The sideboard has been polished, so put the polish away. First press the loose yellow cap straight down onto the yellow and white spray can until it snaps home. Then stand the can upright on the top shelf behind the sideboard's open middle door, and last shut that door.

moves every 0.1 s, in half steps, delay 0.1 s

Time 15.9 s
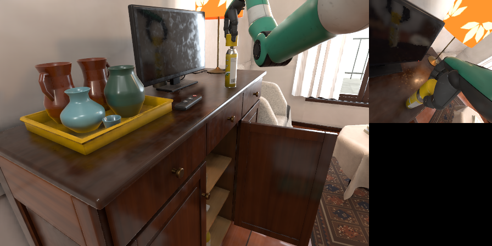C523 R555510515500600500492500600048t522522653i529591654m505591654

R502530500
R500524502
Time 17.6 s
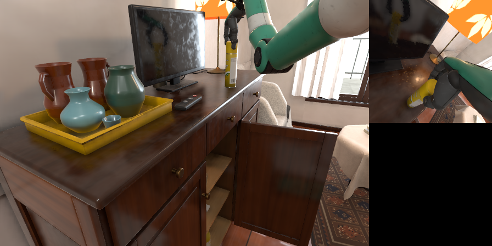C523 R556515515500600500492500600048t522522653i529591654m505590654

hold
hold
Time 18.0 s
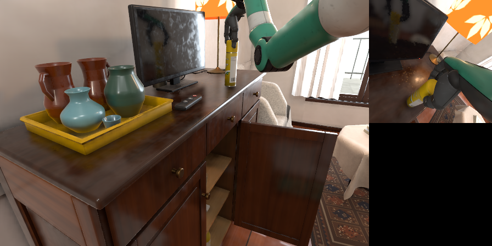C523 R556514515500600500492500600048t522522653i529591654m505591654

R498512500
R500510500
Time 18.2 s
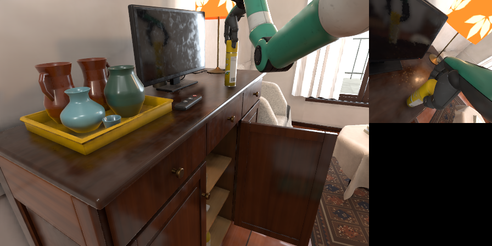C523 R556515515500600500492500600048t522522653i529591654m505591654

hold
hold
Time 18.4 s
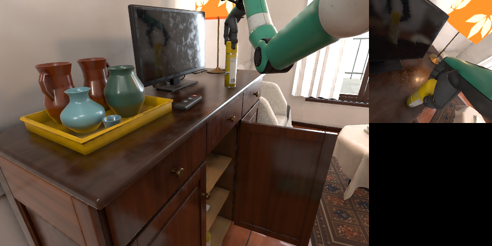C523 R556516515500600500492500600048t522522653i529591654m505591654

hold
Rt501514498i500491499m501495499
Rt499500500i500499500m500499500
Rt500499500i500501500m500501500
Rt500499500i500502500m500502500
Rt500499500i500502500m500503500
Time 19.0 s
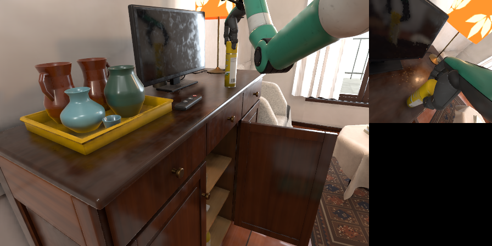C523 R556516515500600500492500600052t522519653i530593654m505592654

Rt500498500i500502500m500503500
Rt500492500i500509500m500509500
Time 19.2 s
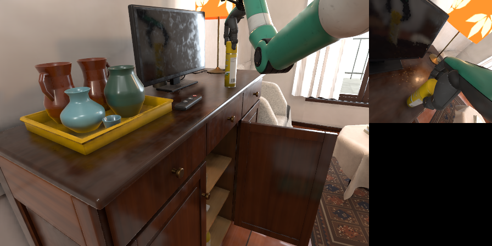C523 R556516515500600500492500600055t522519653i530594654m505594654

Rt500488500i500517500m500514500
Rt500485500i500519500m500517500
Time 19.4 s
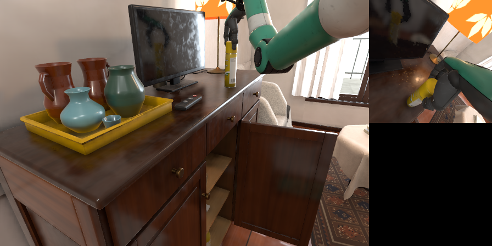C523 R556516515500600500492500600069t522512653i530602655m505601654

Rt500490500i500511500
Rm501506500
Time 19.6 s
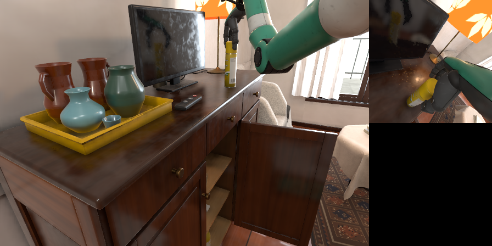C523 R556516515500600500492500600088t522504653i530613655m505611654

hold
R500500500499500504500
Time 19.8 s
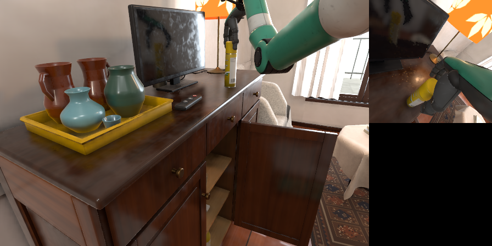C523 R556516515500600500492500600090t522502653i530613655m506613654

R502504500500502512500
R504508501498502520500
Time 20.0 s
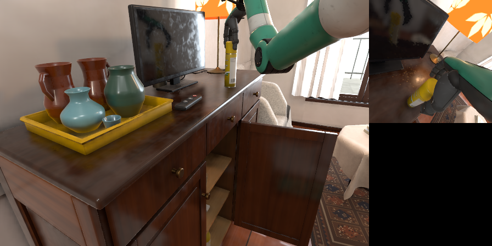C523 R556517515496600500492500600090t522502653i530613655m506613654

R506510499497504526500
R506512499498504530500
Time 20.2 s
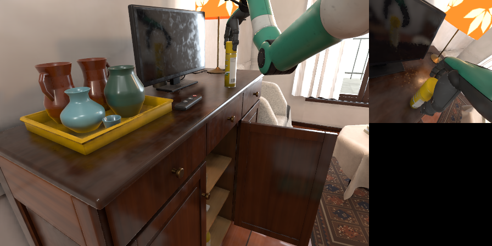C523 R556518515487599499494500600090t522502653i530613655m506613654

R506514499500504533500
R508518500500504533500
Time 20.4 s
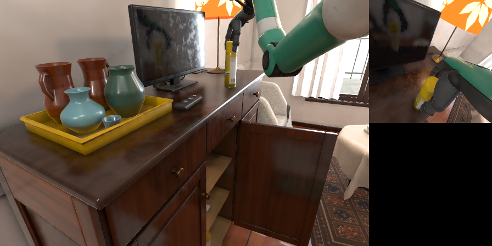C523 R556519515475597499495500600090t522502653i530613655m506613654

R508518500498504534500
R506518499498506534500
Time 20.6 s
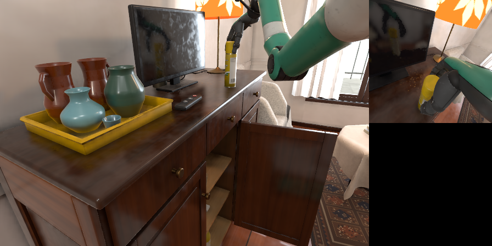C523 R557521515462593499496500600090t522502653i530613655m506613654

R506520499500506535500
R506520499502504535500
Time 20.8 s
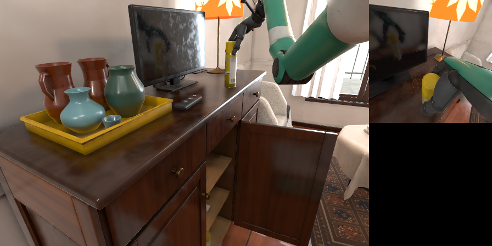C523 R557523515451587499499500600090t522502653i530613655m506613654

R508522500500504535500
R506522499500506535500
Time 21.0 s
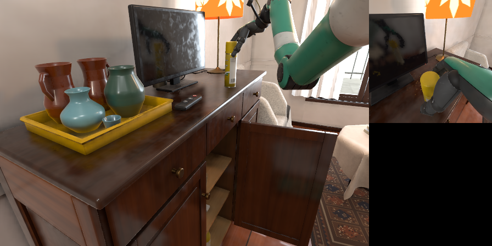C523 R557525515440580500500500600090t522502653i530613655m506613654

R504520499502506535500
R505520497502504535500
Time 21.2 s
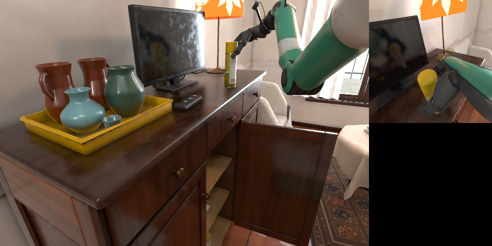C523 R557527515430571502502500600090t522502653i530613655m506613654

R504520499502504535500
R506520501502506533500
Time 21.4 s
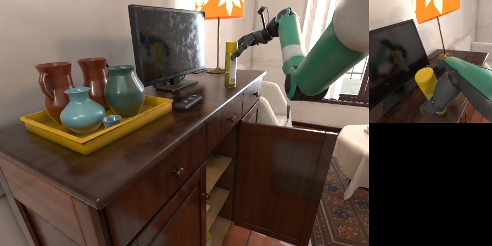C523 R557529515421561503504500600090t522502653i530613655m506613654

R506522499502506533500
R504520499502504533500
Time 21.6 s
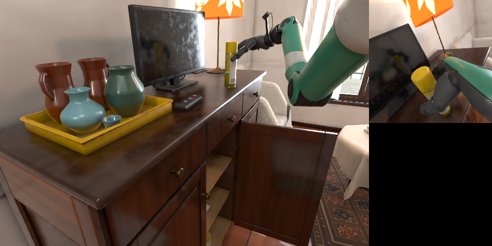C523 R558531515414551505506500600090t522502653i530613655m506613654

R504520501502504531500
R502516500501504525500
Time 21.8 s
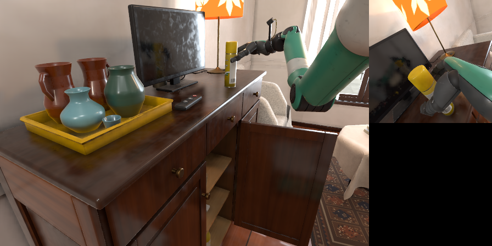C523 R558532515409540507507500600090t522502653i530613655m506613654

R500512498503504519500
R500508500502502513500
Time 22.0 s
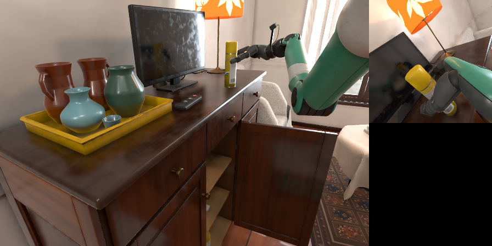C523 R558533515406533508509500600090t522502653i530613655m506613654

R500504500
hold
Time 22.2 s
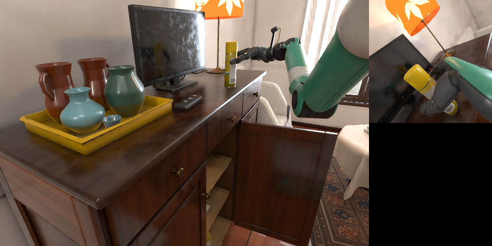C523 R558534515405531508509500600090t522502653i530613655m506613654

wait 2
Rt500505500i500495500m500495500
hold
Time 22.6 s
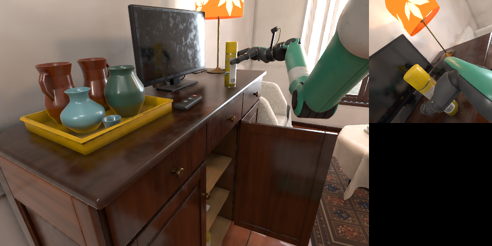C523 R558534515405531508509500600090t522502653i530613655m506613654

Rt500505500i500495500m500495500
Rt500505500i500495500m500495500
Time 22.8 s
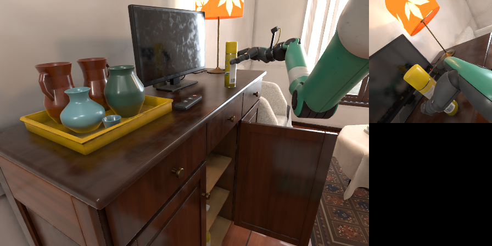C523 R558534515405531508509500600082t522506653i530609655m506609654

Ri500495500m500495500
Rt500504500i500495500m500495500
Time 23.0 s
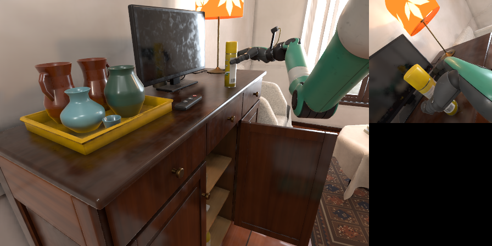C523 R558534515405531508509500600077t522509653i530606655m506606654

Rt500504500i500495500m500495500
Rt500504500i500495500m500495500
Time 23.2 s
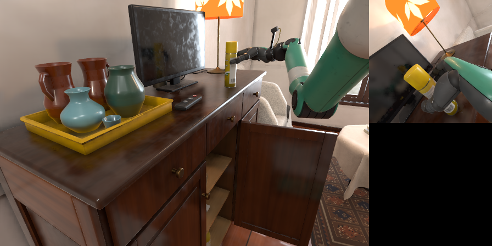C523 R558534515405531508509500600071t522511653i530603655m506603654

Rt500504500i500495500m500495500
Rt500504500i500495500m500495500
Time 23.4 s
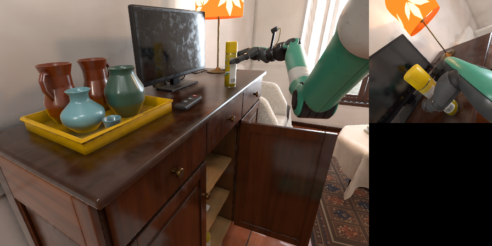C523 R558534515405531508509500600066t522513653i530600655m506600654

Rt500504500i500495500m500495500
Rt500504500i500495500m500495500
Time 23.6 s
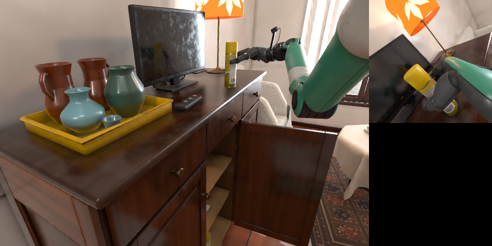C523 R558534515405531508509500600060t522516653i530597655m506597654

Rt500504500i500495500m500495500
Rt500504500i500495500m499500500
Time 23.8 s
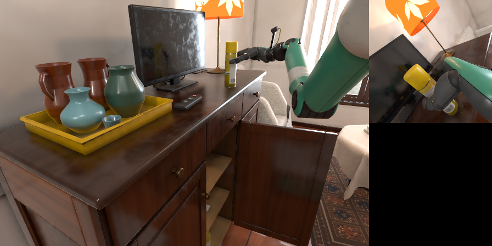C523 R558534515405531508509500600055t522518653i530594655m506594655

Rt499500500i500499500m499500500
Rt500510499i500495499m500497499
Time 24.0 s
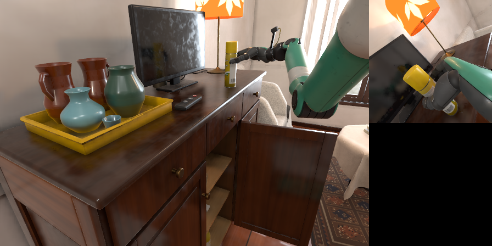C523 R558534515405531508509500600052t521520653i530592654m506593654

Rt501519497i500489498m500493498
Rt502526495i500484497m501491498
Ri500484497
Rt502526495i500482496m500489498
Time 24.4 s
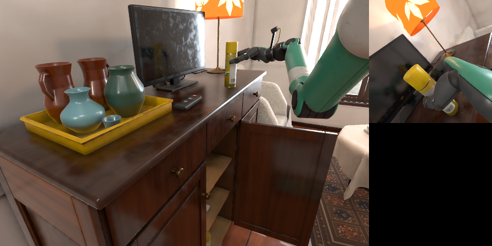C523 R558534515405531508509500600050t522522653i530592654m506593654

hold
hold
R510476492
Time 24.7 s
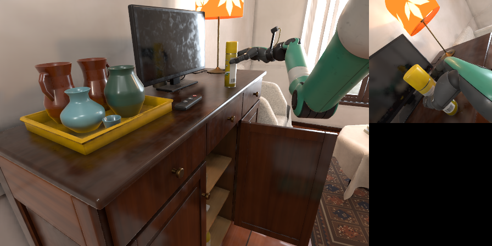C523 R558534515405531508509500600050t522521653i530591654m506592655

R522456480
R544456461
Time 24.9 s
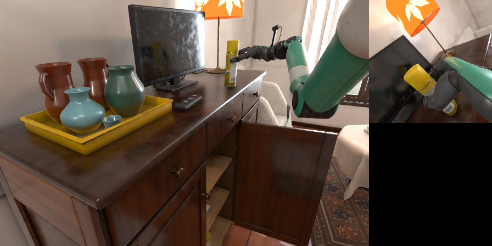C523 R560529513405531509509500600050t521521653i530591654m505592655

R564470443
R574488430500500500500
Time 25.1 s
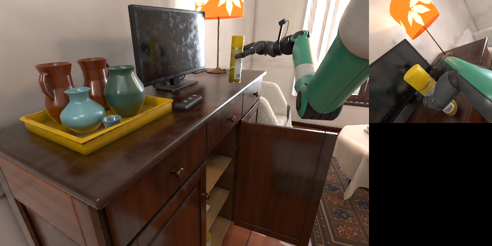C523 R567526507405531509509500600050t521521653i530591654m505592655

R572506428
R564532431500500500500
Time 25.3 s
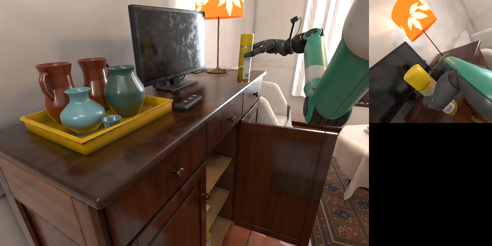C523 R575527499406532510510500599050t521521653i530591654m505592655

R553556435500500500500
R535578443498500500500
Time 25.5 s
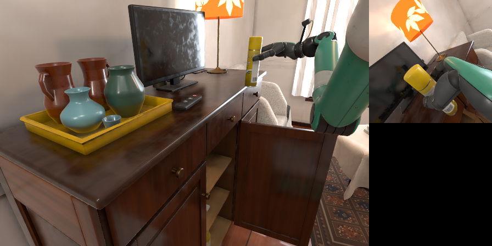C523 R582533492406532511511500599050t521521653i530591654m505592655

R519590453498502498500
R506596458500502498500
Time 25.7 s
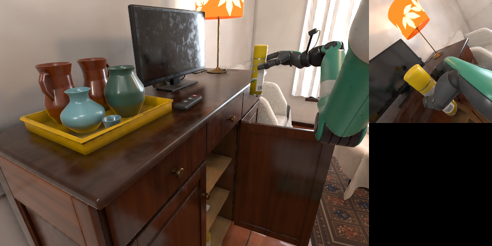C523 R584543486406533512512500599050t521521653i530591654m505592655

R499598463500502500500
R490600468500502500500
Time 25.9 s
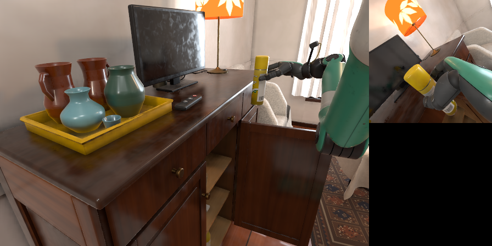C523 R584554482406533513513500599050t521521653i530591654m505592655

R483598470500502498500
R479598474498504498500
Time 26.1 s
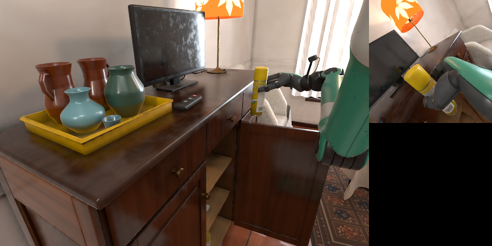C523 R582565479407533514514499599050t521521653i530591654m505592655

R480598476
R480600474498504500500
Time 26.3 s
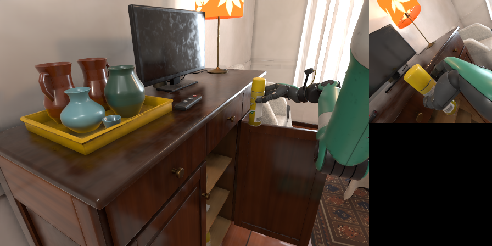C523 R580577476407534515516500599050t521521653i530591654m505592655

R478600476500506498500
R474600477500506498500
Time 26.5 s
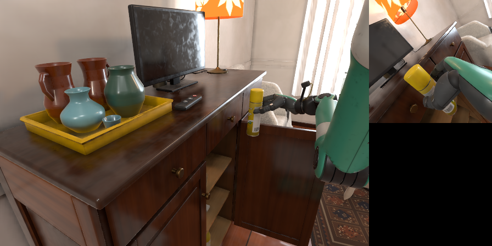C523 R577588474408534517518500598050t521521653i530591654m505592655

R471600478
R471600480498506500500
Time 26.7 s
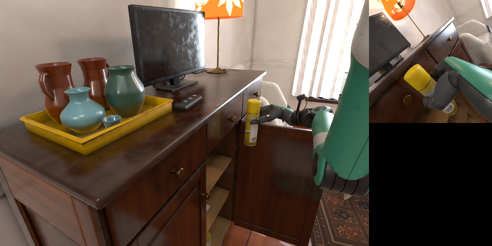C523 R574600471408534518519500598050t521521653i530591654m505592655

R471600482t504526495i499483497
R469598480500506498500
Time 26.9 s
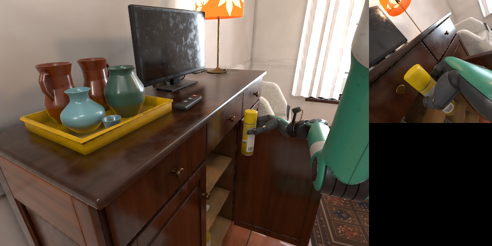C523 R571611469408534520521500598050t521521653i530591654m505592655

R469596480500508498500
R467592480
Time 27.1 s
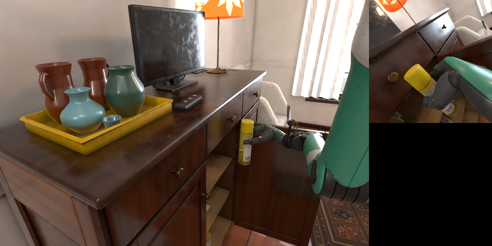C523 R567622467409535523524500597050t522521653i529591655m505592655

R467584480500506500500
R472568485
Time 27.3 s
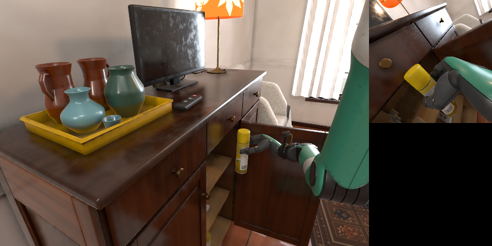C523 R564632465409534524526500597050t522521653i529591655m505592655

R479552490498504498500
R493526497
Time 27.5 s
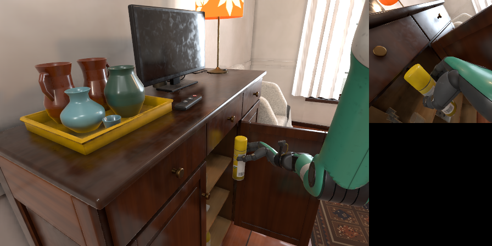C523 R561638464410535526527500596050t522521653i529591655m505592655

hold
R500498500
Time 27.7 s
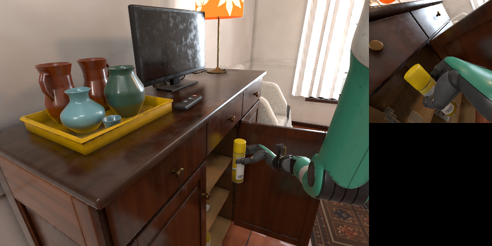C523 R561639464410535526528500596050t522521653i529591655m505592655

hold
hold
hold
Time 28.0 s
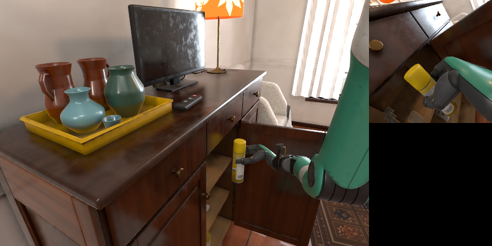C523 R561639464410535526528500596050t522521653i529591655m505592655

R477498512
R454498526
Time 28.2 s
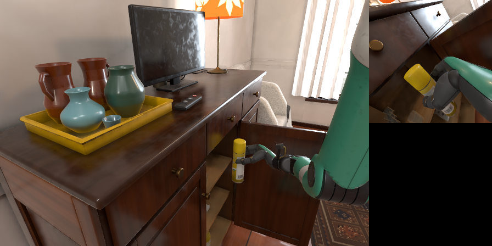C523 R559639465410535526527500596050t522521653i529591655m505592655

R438500535
R429504540
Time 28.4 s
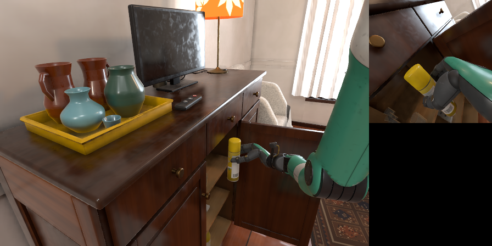C523 R552639469410535525527500596050t522521653i529591655m505592655

R426504545
R430506546t502526495i500483496
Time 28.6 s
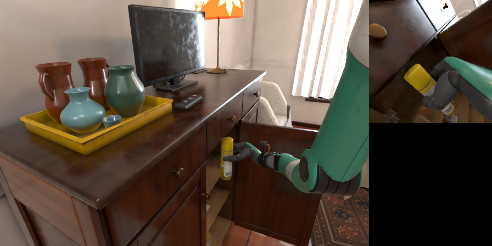C523 R544640474410535525527500596050t522521653i529591655m505592655

R435506545
R442506540
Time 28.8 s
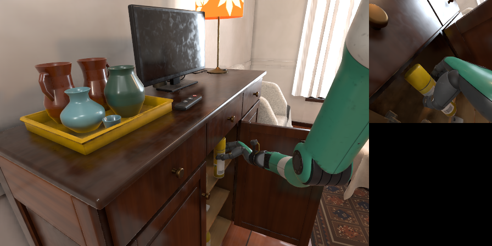C523 R536641478410535525527500596050t522521653i529591655m505592655

R454504530
R466506520
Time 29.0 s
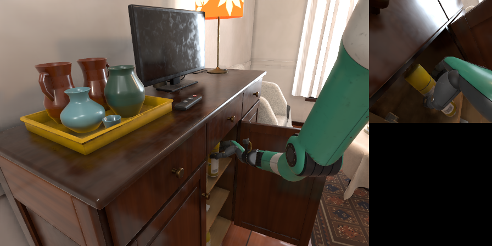C523 R531641482410535525527500596050t522521653i530591654m505592655

R480510508
R493514503
